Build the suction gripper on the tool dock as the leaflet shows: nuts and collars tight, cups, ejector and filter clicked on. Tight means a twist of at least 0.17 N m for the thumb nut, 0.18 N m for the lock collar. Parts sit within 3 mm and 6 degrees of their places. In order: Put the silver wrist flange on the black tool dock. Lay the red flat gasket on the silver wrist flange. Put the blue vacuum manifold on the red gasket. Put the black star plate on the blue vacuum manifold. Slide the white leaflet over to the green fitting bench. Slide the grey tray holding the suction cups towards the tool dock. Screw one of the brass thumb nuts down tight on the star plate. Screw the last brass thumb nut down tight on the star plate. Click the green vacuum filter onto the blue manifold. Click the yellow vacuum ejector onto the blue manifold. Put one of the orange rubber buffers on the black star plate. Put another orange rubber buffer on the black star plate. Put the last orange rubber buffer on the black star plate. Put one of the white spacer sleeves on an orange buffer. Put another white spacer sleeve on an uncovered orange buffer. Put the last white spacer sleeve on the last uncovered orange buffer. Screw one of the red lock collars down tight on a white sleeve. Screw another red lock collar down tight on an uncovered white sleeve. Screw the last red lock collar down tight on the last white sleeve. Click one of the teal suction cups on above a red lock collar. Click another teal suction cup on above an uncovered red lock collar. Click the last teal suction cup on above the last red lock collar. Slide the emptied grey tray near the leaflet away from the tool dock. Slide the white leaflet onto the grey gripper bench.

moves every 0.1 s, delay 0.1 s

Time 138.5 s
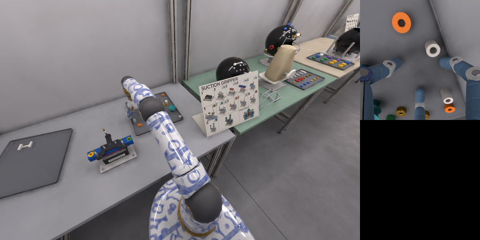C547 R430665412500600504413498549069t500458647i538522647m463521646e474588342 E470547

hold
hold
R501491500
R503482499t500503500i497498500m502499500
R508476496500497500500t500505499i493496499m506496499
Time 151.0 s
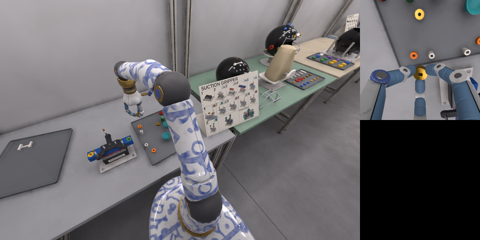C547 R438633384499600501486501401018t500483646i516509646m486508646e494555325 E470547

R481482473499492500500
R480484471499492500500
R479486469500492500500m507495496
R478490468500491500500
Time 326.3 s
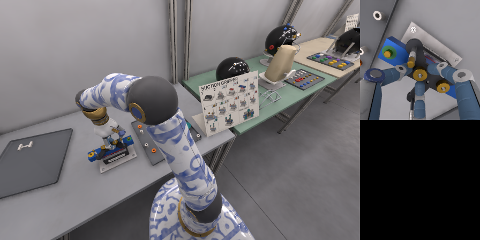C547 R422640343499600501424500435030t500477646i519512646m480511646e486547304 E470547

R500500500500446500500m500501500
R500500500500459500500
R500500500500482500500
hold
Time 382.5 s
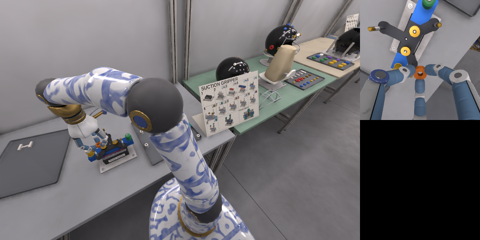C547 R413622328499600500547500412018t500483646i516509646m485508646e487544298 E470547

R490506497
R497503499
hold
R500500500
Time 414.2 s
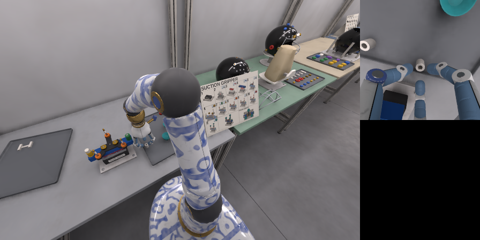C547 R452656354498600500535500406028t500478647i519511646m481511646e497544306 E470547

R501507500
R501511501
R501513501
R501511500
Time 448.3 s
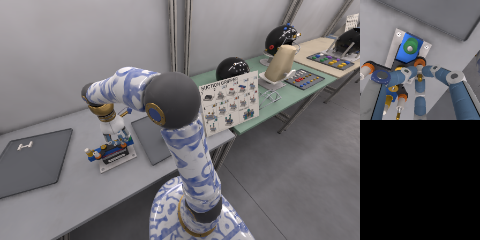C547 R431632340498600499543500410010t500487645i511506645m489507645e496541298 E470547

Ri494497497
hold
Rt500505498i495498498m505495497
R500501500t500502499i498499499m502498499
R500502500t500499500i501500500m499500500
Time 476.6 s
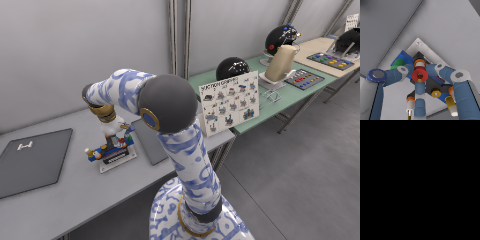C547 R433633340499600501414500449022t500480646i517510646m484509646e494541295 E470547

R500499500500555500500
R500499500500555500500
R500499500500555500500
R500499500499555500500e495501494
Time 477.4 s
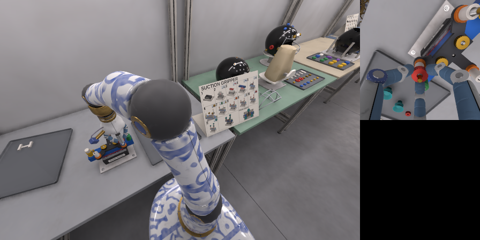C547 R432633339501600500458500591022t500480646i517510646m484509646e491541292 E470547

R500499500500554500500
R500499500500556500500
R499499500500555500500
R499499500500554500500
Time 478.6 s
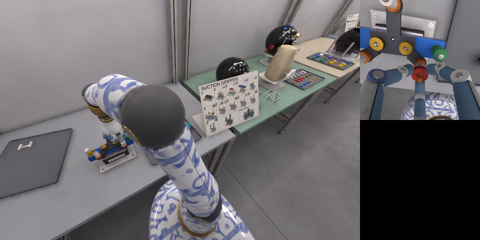C547 R431633339500600498599500517023t500480646i517510646m484509646e489542289 E470547

Rt500502499i497498499m503498499
Rt500501500i499500500m501500500
Rt500499500i501500500m499500500
Rt500498500i501500500m499500500
Ri502501499m498501499
Rt500497500i502501500
Ri503502500m497502500
Rt500498500m497502500
Rt500498500m497502501
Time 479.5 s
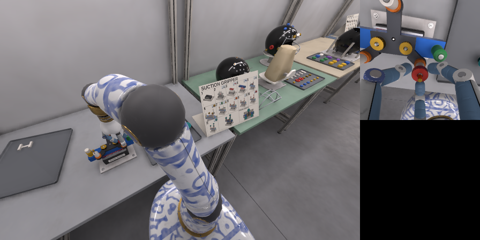C547 R431632340500600498599500517031t500476646i521512646m481511646e489542289 E470547

Ri501501500
R500500500500488500500
R500500500500466500500m499500500
R500500500500450500500
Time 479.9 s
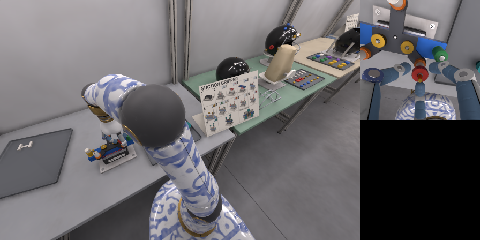C547 R431632339500600498595500531035t500474646i522513647m478513647e489542289 E470547

R501500500500446500500
R501500500500445500500
R500499500500445500500
R500500500500445500500
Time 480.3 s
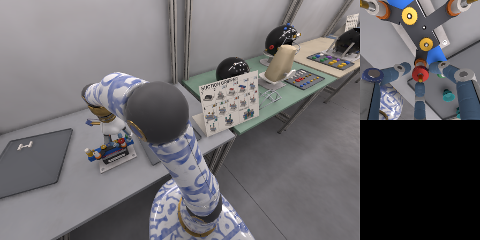C547 R432633339501600499542500591035t500474646i522513647m478513647e491541291 E470547

R500500500500445500500
R500500500500445500500
R500500501500446500500
R501500501499446500500
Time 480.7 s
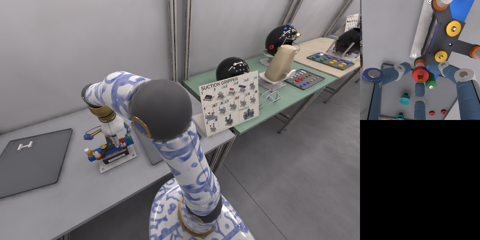C547 R433633339501600501461500592035t500474646i522513647m478513647e492541292 E470547

R500499500499446500500
R500500500500445500500
R500500500500445500500
R500500500500446500500
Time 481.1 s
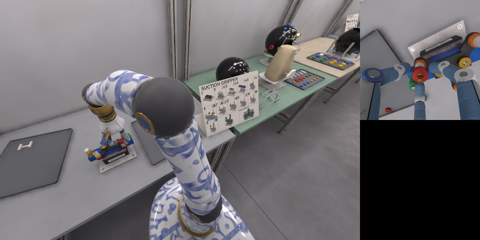C547 R433633340501600501406500534035t500474646i522513647m478513647e493541294 E470547

R500500501500445500500
R500500500500445500500e500500500
R500499499500446500500
R500499499500445500500
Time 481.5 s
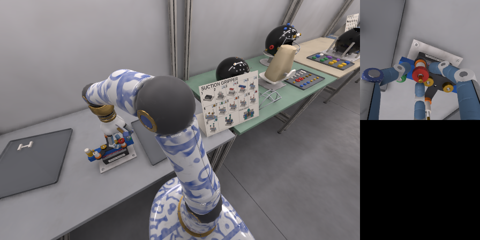C547 R433633340500600501411500453035t500474646i522513647m478513647e494541295 E470547

R500500500500445500500
R500500501500446500500
R500500500500445500500
R500499500500445500500
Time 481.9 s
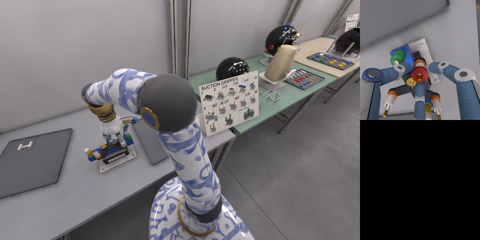C547 R432632341499600500475500403035t500474646i522513647m478513647e494541296 E470547

R500499500500445501500
R500500500500458501500
R500500500500480500500
hold
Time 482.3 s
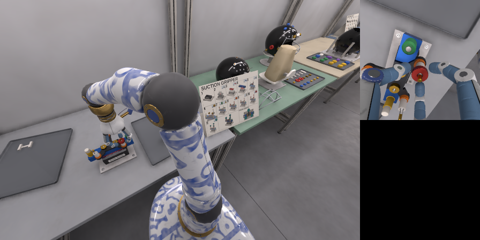C547 R431632340498600499542500409035t500474646i522513647m478513647e495541297 E470547

hold
Rt500505500i496497500m504498500
hold
Rt500505500i496498500m504498500
Rt500502499i497499499m503498499
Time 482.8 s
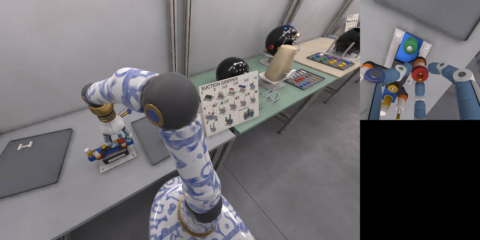C547 R431632340499600499543500410029t500478647i520511647m480511647e495541297 E470547

Rt500505498i493496497m507496497
Rt500507497i490494496m509495496
R500499500500512500500t500505498i493496497m506496497
R500499500500534500500t500505498
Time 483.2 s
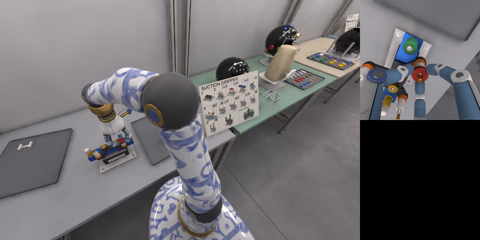C547 R431632340499600499537500407023t500480646i517510646m484510646e495541297 E470547

R500499500500550500500i493496497m506496497
R500499500500554500500t500506498i492496496m507496497
R500500500500555500500t500507497i491495495m508495496
R500500500500556500500t500508497i490495495m508494496
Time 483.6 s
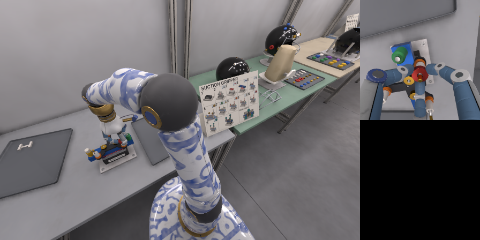C547 R432633341498600501460500408023t500480646i517509646m484510646e495541296 E470547

R500499500500555500500
R501499500500555500500
R501499499500555500500
R500499499500555500500
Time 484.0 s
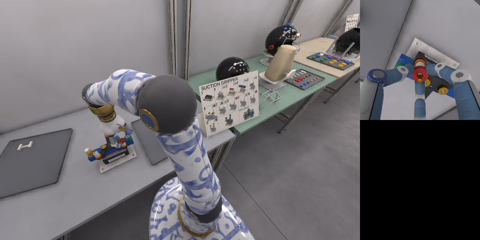C547 R433633340499600502409500458022t500480646i517510646m484509646e494541295 E470547

R500500500499555500500
R500500500499555500500
R500499500500555500500
R500499500500555500500
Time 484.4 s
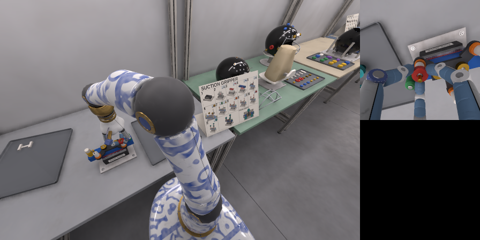C547 R433633340501600501408500539022t500480646i517510646m484509646e493541294 E470547

R500500500500555500500e495500494
R500500500500555500500
R500499500500555500500
R500499500500555500500
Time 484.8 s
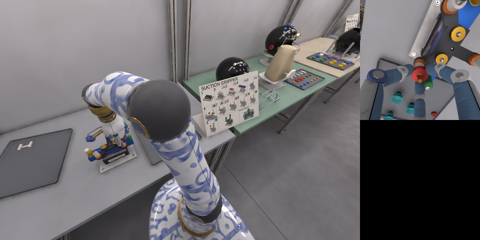C547 R432633339501600500467500594022t500480646i517510646m484509646e491541292 E470547

R500499500500554500500
R500499500500555500500
R500499500500555500500
R501499500500555500500i490498497m506490496
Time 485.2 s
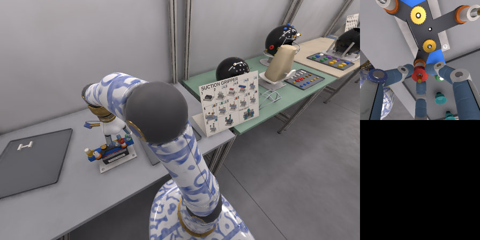C547 R432633339501600499547501588022t500480646i517507646m485512646e490541291 E470547

R500499500500555500500
R500499500500556500500i489501496m505487495
R500499500500543500500
R501500500500520500500i487504496
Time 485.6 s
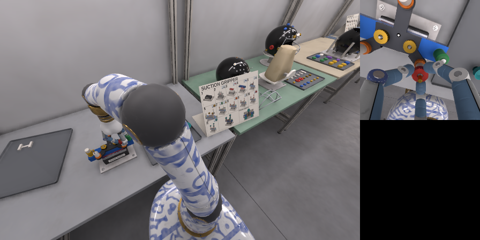C547 R431633340500600498596501527022t500481646i518505646m484511646e489542289 E470547

hold
Ri491500497m506488495
hold
Rt500504499i496500499m503494498
Rt500501500i500499500m501500500
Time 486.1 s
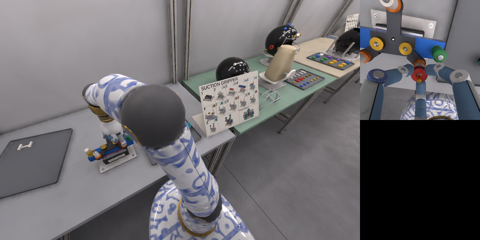C547 R431633340500600498598501517022t500480646i516509646m484511646e489542289 E470547

Rt500499500i501500500m499500500
Rt500498500i501501500m498500500
R500500500t500498500i501502500m497500500
Rt500497500i502502500m497501500
Rm497501500
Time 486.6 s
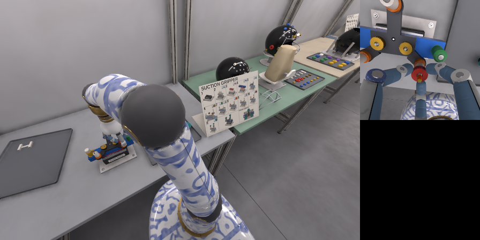C547 R431633339500600498599501517027t500478647i518509646m482512646e489542289 E470547

Ri503502500
Rt500498500m498500500
Ri502502500m498500500
R500500500500496500500i502501500
R500500500500489500500
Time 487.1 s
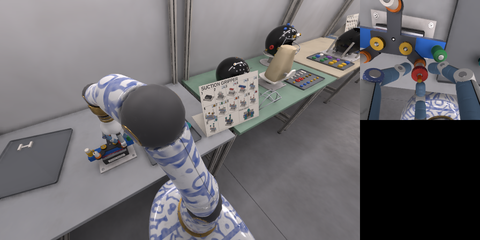C547 R431633339500600498599501517033t500475647i521512646m479513646e489542289 E470547

R500501500500476500500m499500500
R500500500500460500500
R500500500501450500500
R500500500501447500500
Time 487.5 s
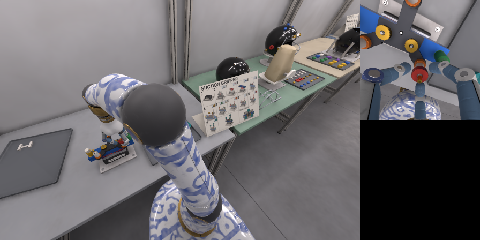C547 R431633339500600498586501552035t500474647i522512646m478513646e490542290 E470547

R500500500500446500500
R500499500499447500500
R500499500500447500500
R500500500500447500500
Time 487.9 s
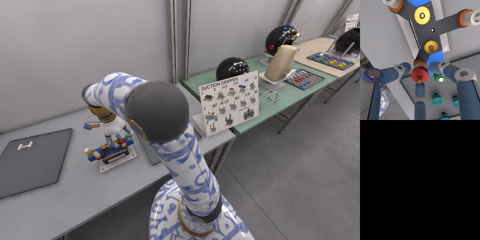C547 R432633339501600499522501598035t500474647i522512646m478513646e491541291 E470547

R500500500500447500500
R500500500500447500500
R500499500500447500500
R500499500500447500500
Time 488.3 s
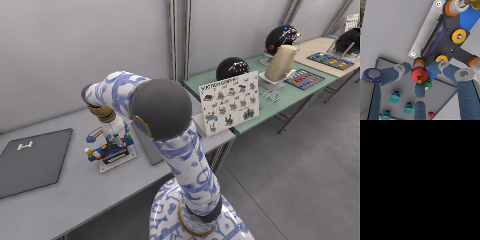C547 R432633339501600501444500583035t500474647i522512646m478513646e492541293 E470547

R500500500500446500500
R500500500500446500500
R500500500500446500500
R500500500500448500500
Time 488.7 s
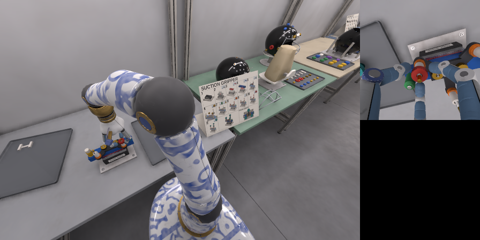C547 R432633340500600502401500517035t500474647i522512646m478513646e493541294 E470547

R501500500500447500500e499500501
R501500500500447499500
R500500500500446500500
R500500501500446500500
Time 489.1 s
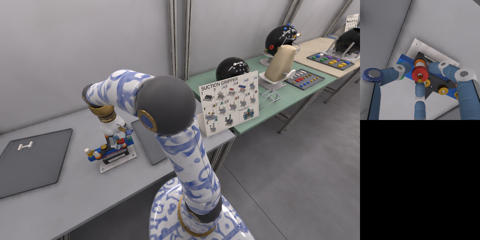C547 R432633340499600501419500441035t500474647i522512646m478513646e494541295 E470547

R500500500500446500500
R500500499500447500500
R500499500500447500500
R500499500500447500500
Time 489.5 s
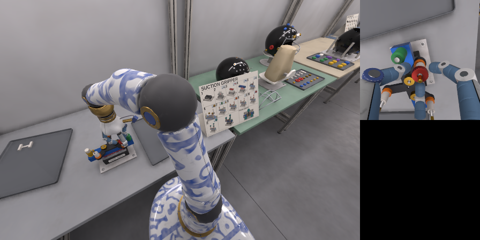C547 R432633340499600500487500401035t500474647i523512646m478513646e495541297 E470547

R500500500500459501500
R500500500500480501500
hold
hold
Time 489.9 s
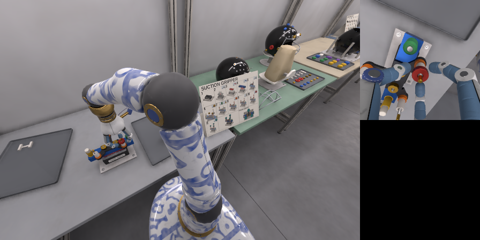C547 R431633340498600499544500410035t500474647i522512646m478513646e495541298 E470547

Rt500505500i496498500m504498500
hold
Rt500505500m504498500
Rt500501500m501499500
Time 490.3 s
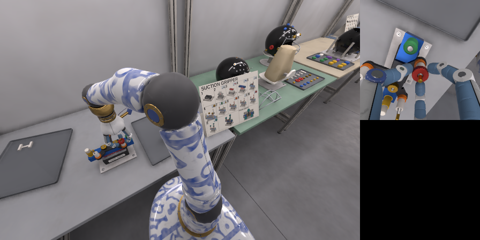C547 R431633340498600499544500410028t500479647i520511646m481512646e495541297 E470547

Rt500504499i496498499m504497499
Rt500507497i492496496m508495496
Ri493496497m507496497
Ri493496497m507496497
hold
Rt500505498
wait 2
R500499500500523500500
R500499500500546500500
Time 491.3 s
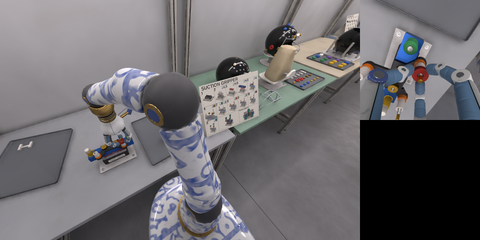C547 R431633340498600499539500408023t500481646i518509646m483510646e495541297 E470547

R501499500500554500500t500506498i491498497
R501500500500554499500i489500497m505494497
R500500500500555499500t500507497i489499496m505491496
R500500501500555500500t500508497m505488496
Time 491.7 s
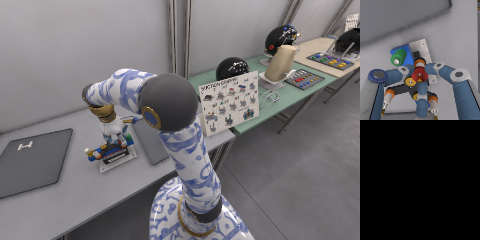C547 R432633341499600501451500413023t500481646i518506646m486514646e494541296 E470547

R500500500500555500500i488501496m505486496
R499500500500552500500i487503496
R500500501500532500500
Rm504487495
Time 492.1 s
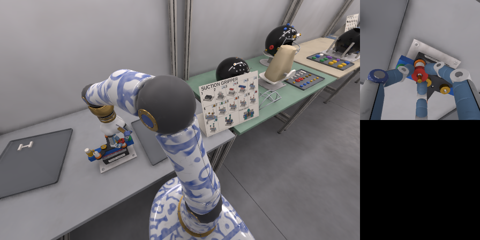C547 R433633340500600501408500461022t500481646i518507646m484511646e494541295 E470547

R499500500500502500500t500507497i488502496m506492496
hold
Rt500506498i489503497
R499500500500504500500
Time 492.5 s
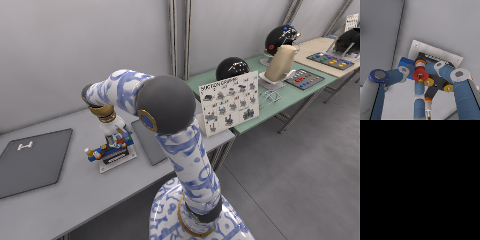C547 R433633340500600501406501465022t500482646i518507646m483509646e494541295 E470547

R499500500500523500500
R499500500500543500500t500505497m505494497
R500500500500553500500i491501497
R500500500500555500500t500505497i493498497m504495498
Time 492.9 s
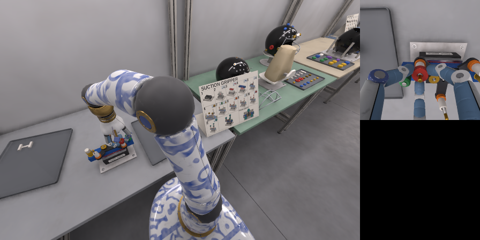C547 R433633340501600501400501507023t500481646i516512646m483508646e493541295 E470547

R500500500500555500500t500507497i493495496m506496497
R500500499500555500500t500509497i492493496m507495497
R500500499500555500500t500508497i492496496e497500493
R500500500500552500500t500506498i492499497m506495497
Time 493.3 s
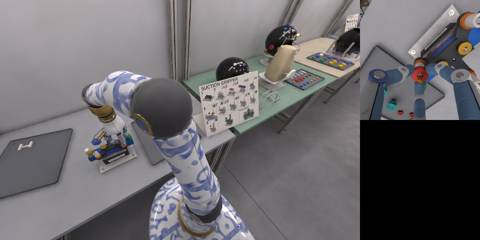C547 R433633339502600500438501579023t500481646i518508646m483509646e492541293 E470547

R500500500500532500500i490501497
R500500500i493501498m504491497
Ri492500498
Rt500507497i491499497m504488496
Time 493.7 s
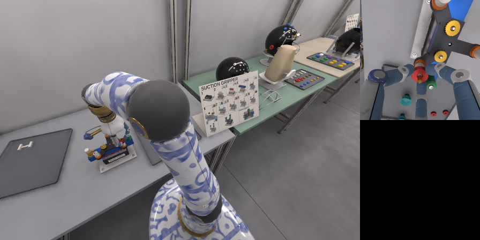C547 R432633339502600500472501596023t500481646i517509646m485512646e491541292 E470547

Ri490499496m505488495
Rt500508496m505487495
R501500500500513500500t500508497i491499497m504488496
R501500500500535500500m505487496
R500500500500550500500i490499496m505487495
R500500500501555500500t500507497i487501496m508493496
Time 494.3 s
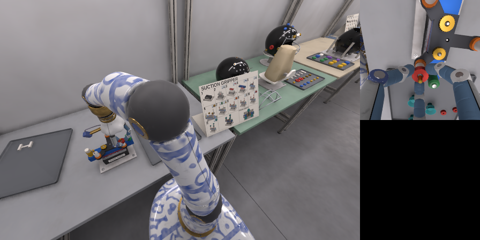C547 R432633339501600499506501600023t500482646i519507646m482508646e491541291 E470547

R500500501501555500500i488501496m509496496
R501499501500555500500t500506498i490500497m509499497
R501499501500555500500t500505498i489502497m507496497
R500500500500555500500
